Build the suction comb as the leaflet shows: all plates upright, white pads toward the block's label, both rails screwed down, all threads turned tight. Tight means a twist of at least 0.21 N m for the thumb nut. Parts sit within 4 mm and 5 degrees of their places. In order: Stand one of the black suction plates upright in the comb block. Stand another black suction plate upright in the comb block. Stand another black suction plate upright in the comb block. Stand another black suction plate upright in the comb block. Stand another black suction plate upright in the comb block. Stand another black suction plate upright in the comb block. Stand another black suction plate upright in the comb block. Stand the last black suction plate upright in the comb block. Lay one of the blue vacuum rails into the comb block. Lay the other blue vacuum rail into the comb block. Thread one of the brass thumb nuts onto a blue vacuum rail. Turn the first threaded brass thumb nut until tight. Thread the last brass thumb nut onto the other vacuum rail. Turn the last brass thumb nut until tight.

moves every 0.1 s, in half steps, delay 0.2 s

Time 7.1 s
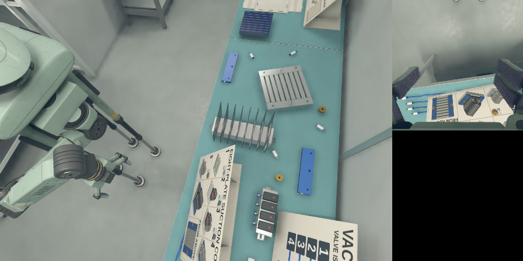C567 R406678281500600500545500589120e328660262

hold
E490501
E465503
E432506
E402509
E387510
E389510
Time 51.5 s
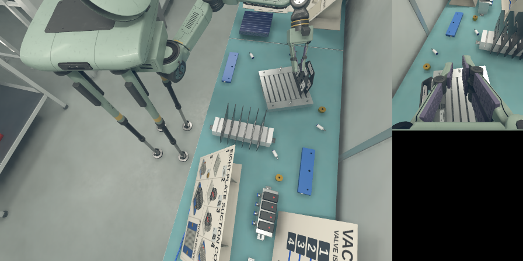C567 R583685391503564423400506501016e499657475

R453508434537506496500e523476458
R456508435537506496500e528478454
R455508433537508496500e536480445
R452508430537508498500e540484437
R451506432537506498500e541488429
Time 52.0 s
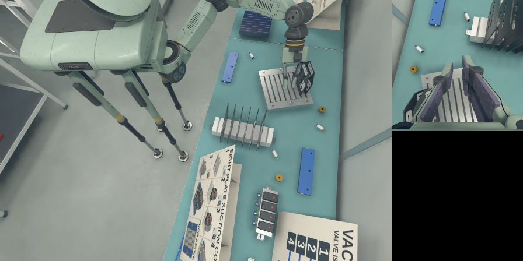C567 R570687372502588452401508511016e505650465

R451504432537506496500e542490422
R451506432537506496500e544494413
R452508436537506496500e544500406
R452506434537508496500e542506396
R452504436537508496500e538510389
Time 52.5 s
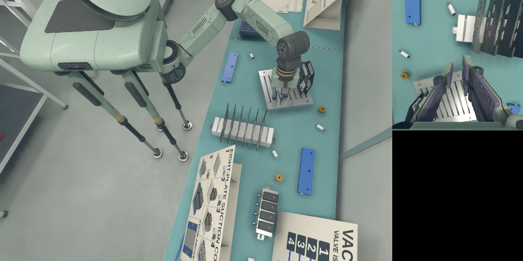C567 R557688353503599485402506519016e516646445

R454506436537506498500e532514379
R459512436535506496500
R462516441532506495500
R473524459522504497500
R487534481510502499500
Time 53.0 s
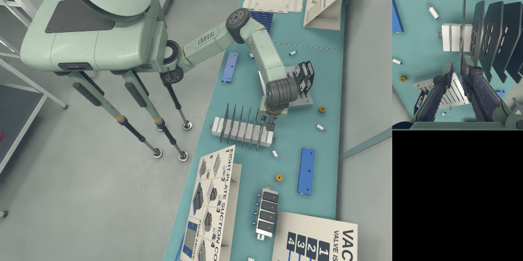C567 R546690338505599515403501526016e525648415

R499538496
R500536500
R498532501
R498532501
R500528500
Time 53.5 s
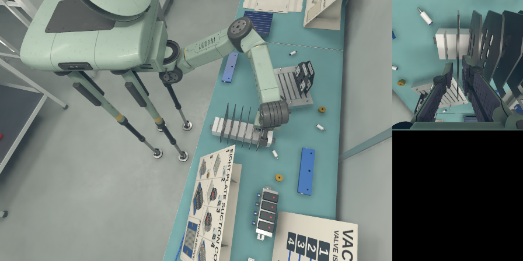C567 R543699332507597525404500528016e526650406

R500524500
R500516500
R500512500
hold
hold
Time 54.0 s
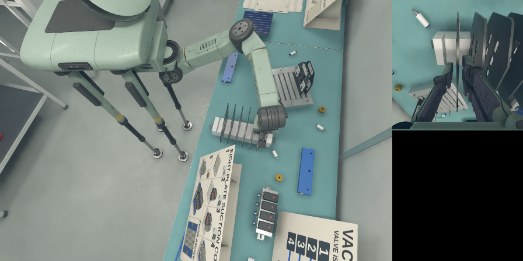C567 R543705332507597525404500528016e527653407

hold
R498500501500500500484
hold
R500500500
hold
hold
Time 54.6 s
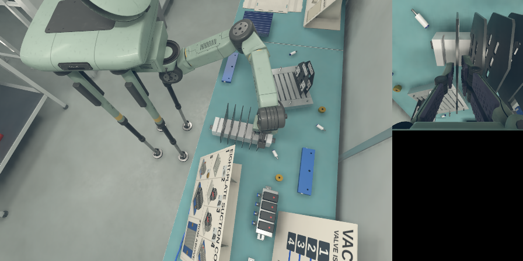C567 R542706332507597525404500528010e527653407

hold
hold
hold
hold
hold
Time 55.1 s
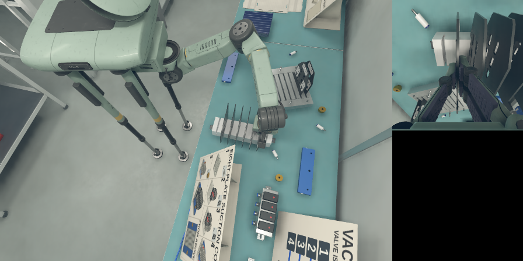C567 R543706332507597525404500528002e527653407

R500494500
R500488500
R500480500
R500474500
R500466500
R503462501
R505462507496500501500
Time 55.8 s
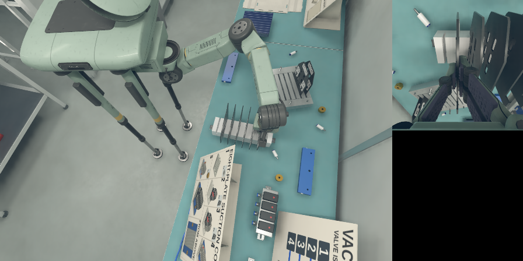C567 R543702332507597525404500528002e526652407

R510468518491498503500
R522480539481494507500
R532490556471492508500
R537496563465492510500
R536496561465492510500
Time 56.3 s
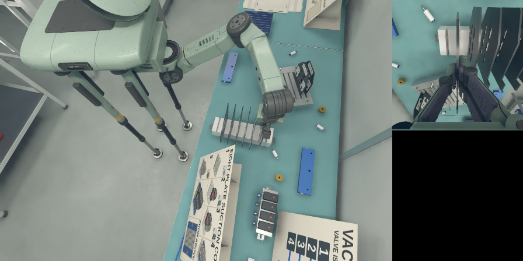C567 R544694335506598520404500527002e525649413

R536494555465492508500
R537494551465494508500
R534494549465494508500
R534494548465494508500
R535494545464492506500
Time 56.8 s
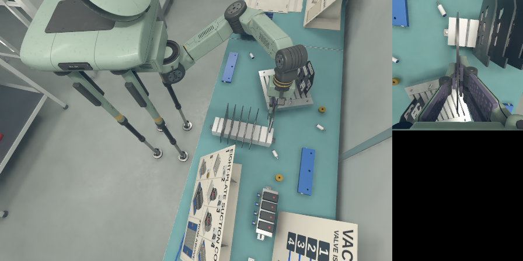C567 R554693351498599488402500520002e524659441

R537496544464492506500
R537498544464494506500
R537498546463494504500
R537498544463494504500
R536498542465492504500
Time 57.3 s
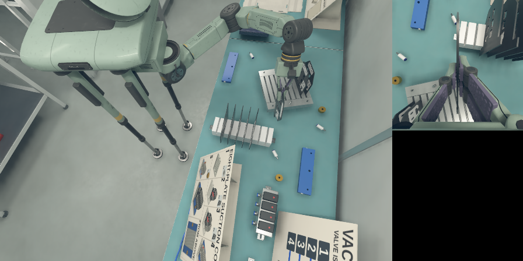C567 R563691363494589456401500514002e520675460

R536502542465492504500
R537504544463494504500
R538508548463494502500
R535510547465492502500
R521506529479494501500
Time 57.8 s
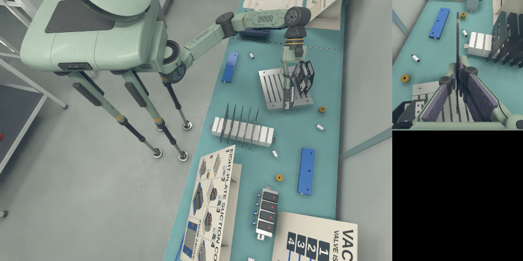C567 R573691375495570429400500507002e514694470

R508502510
R500498500500500500500
hold
R500500500
R499500498e493476511
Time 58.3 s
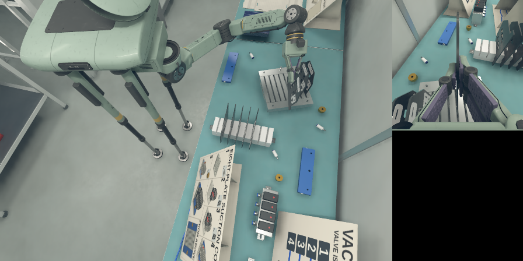C567 R578693383497554416400500503002e511703472

Re485446522
Re478426529
Re479424524
Re482426515
Re481422511
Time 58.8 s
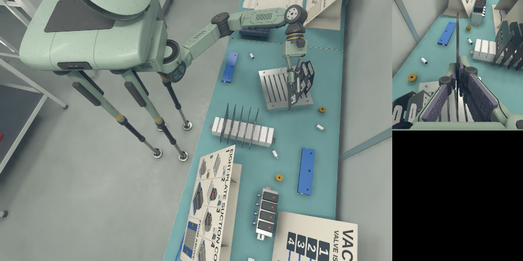C567 R578692383497554416400500504002e508694476

Re475406509
Re479410501
Re483424493
Re487438492
hold
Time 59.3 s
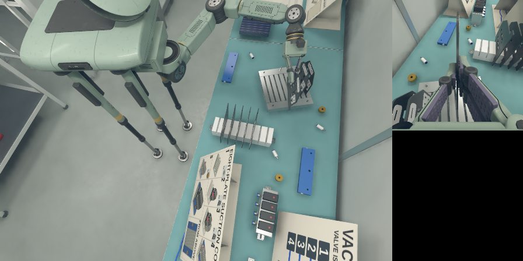C567 R578693383497554416400500503002e503674479

hold
hold
hold
R501500504498500501500
R515508524485496501500
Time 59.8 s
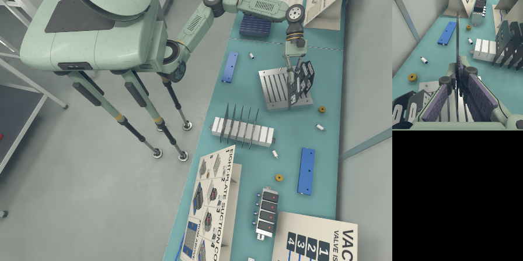C567 R578693383497554416400500503002e501666478

R529520547473494501500
R534530562468492500500e491584529
R533536565470492500500
R526540563478492499500
R521542560485492499500
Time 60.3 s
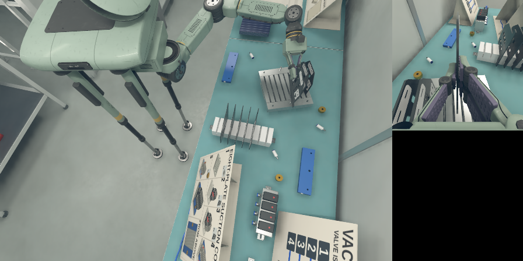C567 R583696391500540408400500500002e500678482

R519540555489492500500
R516534545494494500500
R509528533e494516502
R506520523498498501500
R502510512
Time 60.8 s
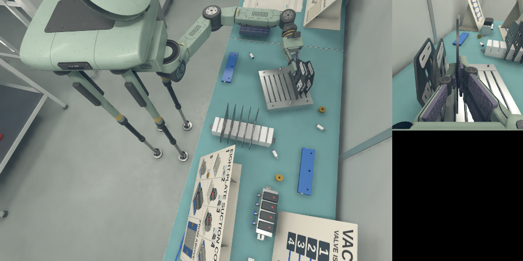C567 R589706405506527404400500493002e497694485

hold
hold
hold
R501502504499500498500
R502506506
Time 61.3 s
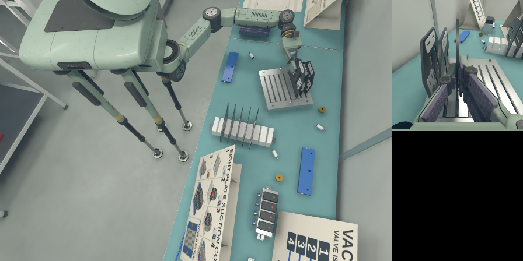C567 R590709410508526404400499492002e496695486

R499508504
R501506502
R500506500
R500508500
R500510500
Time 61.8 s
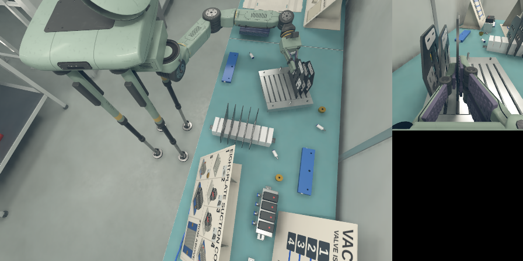C567 R590711411508526404400500492002e496696486

R503512501
R501512502
R500510500
R500510500
R503510501
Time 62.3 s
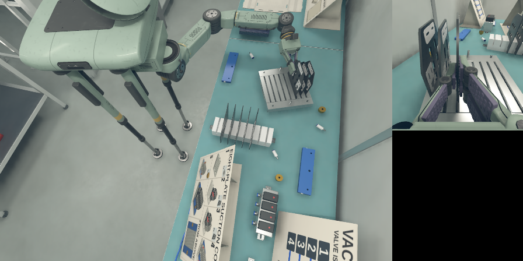C567 R590713410508526404400500492002e496698485

R501508502
R500508500
R500506500
R500504500
hold
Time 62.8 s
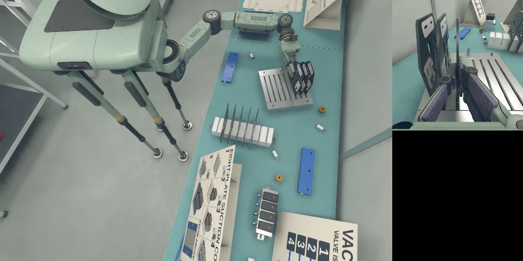C567 R590715411508526404400500492002e496699485

hold
R500504500500500500514
R500504500500500500504
hold
R500498500
hold
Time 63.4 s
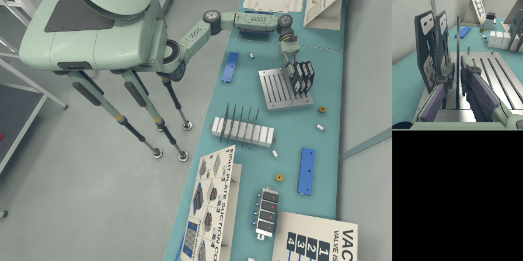C567 R590716411508526404400500492011e496699485

hold
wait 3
R501492502
R499482504
R500470506e497476503
R500460506
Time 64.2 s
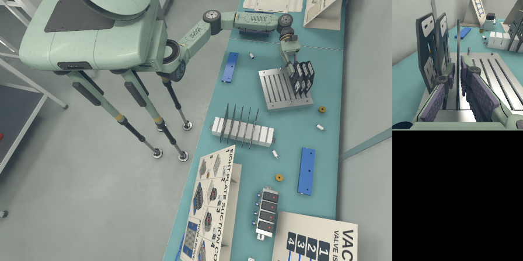C567 R590715411508526404400500492010e496699485

R499450509
R500442513
R501436515
R499438509502500499500
R492436496506500500500
